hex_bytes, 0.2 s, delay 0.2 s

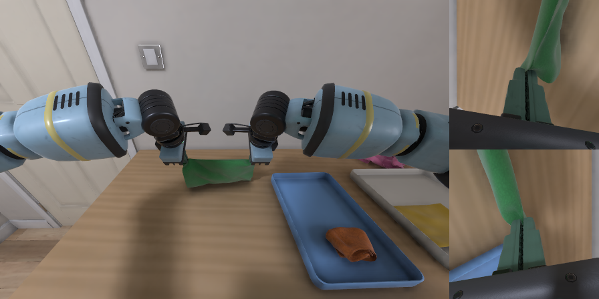R 92 283 399, -1 87 49, -1 -49 87, 2. L -132 280 395, 0 87 49, 1 49 -87, 2. Base. Head 0 32. Camera 1197, 0 53 85, 100 0 0

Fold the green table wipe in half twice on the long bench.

8016FC7E38427FD7FBFED7FF8F97EC7BE803800FF0800800800800800
